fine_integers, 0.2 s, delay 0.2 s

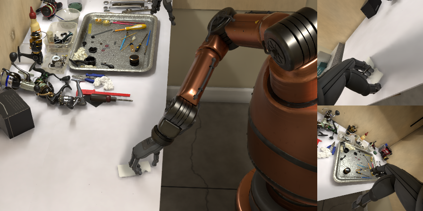R 590 65 224, 0 0 -100, 100 0 0, 81, tips 13 -10 103, 18 89 104, 3 90 105, -11 90 102. L 276 416 14, -3 -6 -100, -48 -87 7, 32, tips 13 -17 104, 18 -62 105, 4 -62 105, -11 -62 102. Camera -431 1002 1038, 56 -50 -66, -67 -74 0
59025,6489,22350,-22210,-22212,11,8060,1251,-1033,10330,1776,8898,10428,329,8962,10528,-1056,8989,10218,27621,41578,1414,29761,-7707,-235,3246,1281,-1677,10421,1841,-6183,10546,355,-6183,10517,-1059,-6166,10249

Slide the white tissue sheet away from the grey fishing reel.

59043,6517,22330,-22210,-22214,8,8060,1251,-1032,10330,1776,8896,10428,329,8961,10529,-1056,8988,10219,27268,41262,1354,29471,-8360,-302,3220,1269,-1702,10459,1744,-6156,10445,352,-6194,10522,-1057,-6171,10246
